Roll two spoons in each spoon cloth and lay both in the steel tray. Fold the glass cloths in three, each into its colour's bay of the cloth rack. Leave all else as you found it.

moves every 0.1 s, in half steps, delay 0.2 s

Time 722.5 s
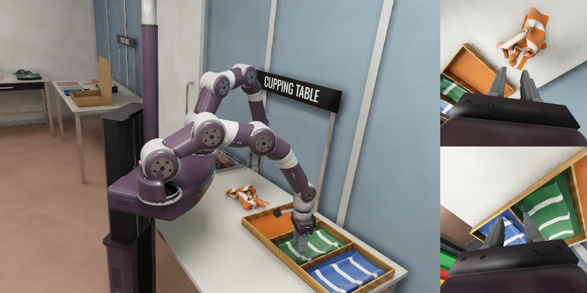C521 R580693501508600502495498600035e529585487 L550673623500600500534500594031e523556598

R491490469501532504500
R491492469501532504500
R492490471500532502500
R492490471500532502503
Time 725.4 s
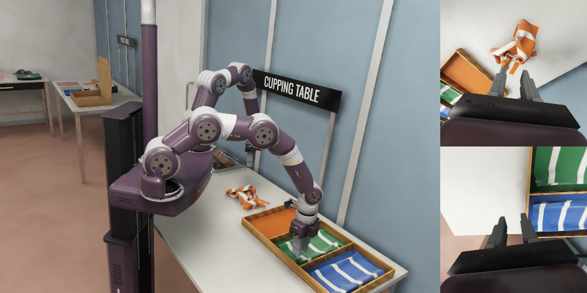C521 R575687493500600500576500566031e529577488 L540673639500600500528500596031e515556613

B473548543
B471552547
B469555550
B467557553
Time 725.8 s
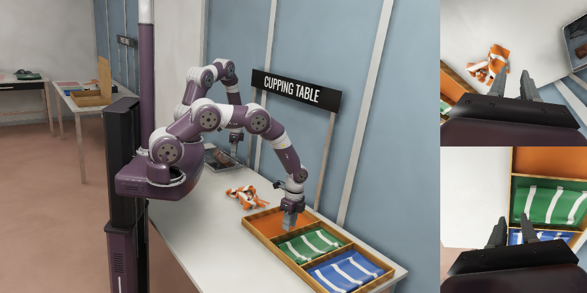C521 R571687533500600500566500575031e526577521 L518673673500600500515500599031e496556643

B467558554
B467559554
B467558553
B468556551
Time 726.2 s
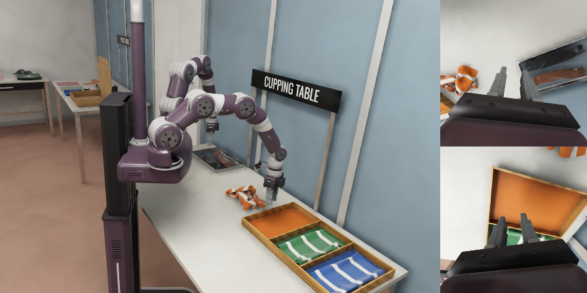C521 R559687580500600499553500585031e516577561 L483673710500600499498501600031e467556677

B469554548
B472550545
B475545541
B478539536
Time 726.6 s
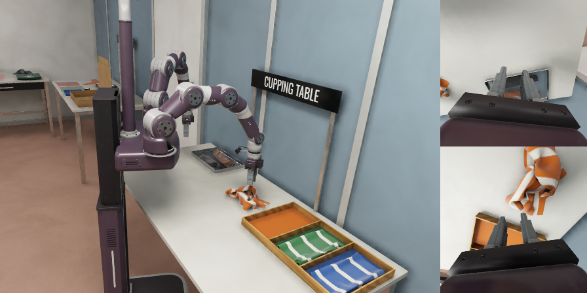C521 R540686622500600499540500592031e501577596 L446673738500600499483501599031e435556703

B482533530
B486526524
B490519517
B494511510
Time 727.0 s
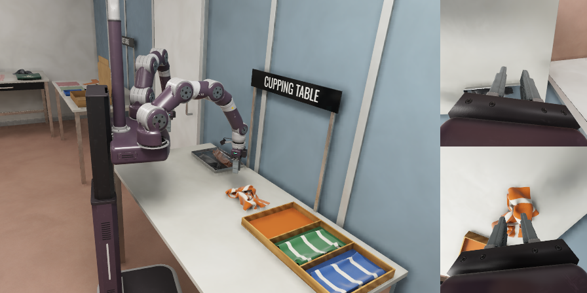C521 R524686648500600499530500595031e490577617 L419673754500600499473501596031e413556716

hold
hold
R503510499500498500500 B500500500
R500520504500496500500
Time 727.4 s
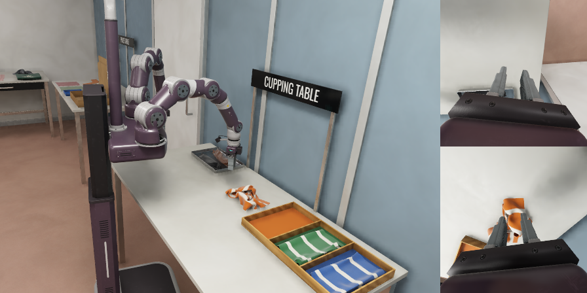C521 R523687650500600500529500596031e487577621 L416673755500600500472500596031e409556719

R498532510500494500500
R500544509500492500500
R506548507503492499500
R508548506503492499500
